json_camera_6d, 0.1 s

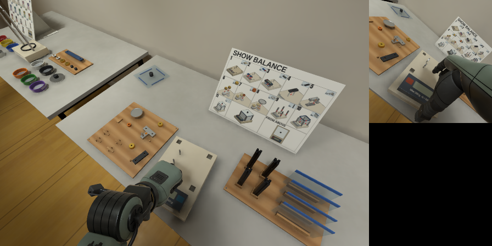R -66 201 550, 2 61 79, 50 -69 52, 82, tips 20 -12 147, 20 125 148, 8 53 89, -13 49 79. Base. Camera 661, -3 -61 -79
{"arm": {"position": [-0.066, 0.201, 0.550], "rotation": [-0.867, -0.384, 0.317, 0.497, -0.695, 0.520], "gripper": 0.082, "thumb": [0.020, -0.012, 0.147], "index": [0.020, 0.125, 0.148], "middle": [0.008, 0.053, 0.089], "ring": [-0.013, 0.049, 0.079]}, "base": [0.000, 0.000, 0.000]}

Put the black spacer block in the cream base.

{"arm": {"position": [-0.067, 0.199, 0.552], "rotation": [-0.876, -0.369, 0.311, 0.482, -0.706, 0.519], "gripper": 0.078, "thumb": [0.020, -0.005, 0.149], "index": [0.020, 0.123, 0.149], "middle": [0.008, 0.053, 0.089], "ring": [-0.013, 0.049, 0.079]}, "base": [0.000, 0.000, 0.000]}
